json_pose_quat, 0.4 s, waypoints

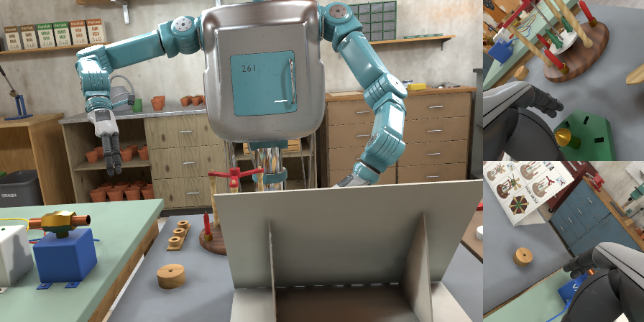R 458 -379 243, 0 0 -100, 93 37 0, 96, tips 15 -12 123, 21 106 124, 4 106 125. L 473 164 51, 0 0 -100, -9 100 0, 96, tips 15 12 123, 21 -106 124, 4 -107 126. Base. Camera 1400 2 469, -97 -7 -25, -5 100 -8
{"right": {"position": [0.458, -0.379, 0.243], "rotation": [0.001, -0.562, -0.827, -0.003], "gripper": 0.096, "thumb": [0.015, -0.012, 0.123], "index": [0.021, 0.106, 0.124], "middle": [0.004, 0.106, 0.125]}, "left": {"position": [0.473, 0.164, 0.051], "rotation": [0.000, -0.046, 0.999, 0.000], "gripper": 0.096, "thumb": [0.015, 0.012, 0.123], "index": [0.021, -0.106, 0.124], "middle": [0.004, -0.107, 0.126]}, "base": [0.000, 0.000, 0.000]}

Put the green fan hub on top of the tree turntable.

{"right": {"index": [0.021, 0.106, 0.125]}, "left": {"position": [0.474, 0.164, 0.027], "rotation": [0.002, -0.046, 0.999, 0.001], "thumb": [0.015, 0.013, 0.123], "middle": [0.004, -0.107, 0.125]}}
